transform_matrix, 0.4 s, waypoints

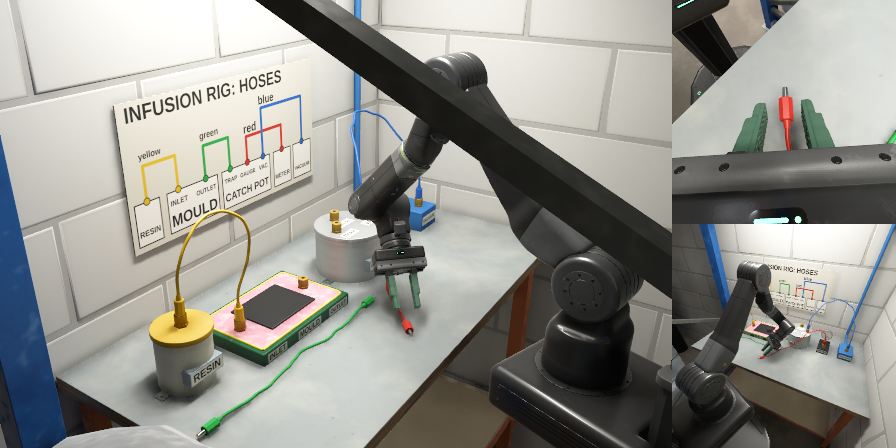R 428 96 57, -63 31 -71, 45 89 -1, 35. Base. Camera -464 939 782, 74 -54 -40, -60 -80 -1
matrix: -0.634 0.447 -0.631 0.428 0.323 0.894 0.309 0.096 0.703 -0.008 -0.711 0.057; gripper: 0.035
base: 0.000 0.000 0.000

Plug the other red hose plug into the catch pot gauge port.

matrix: -0.629 0.452 -0.632 0.426 0.322 0.892 0.317 0.098 0.707 -0.004 -0.707 0.052
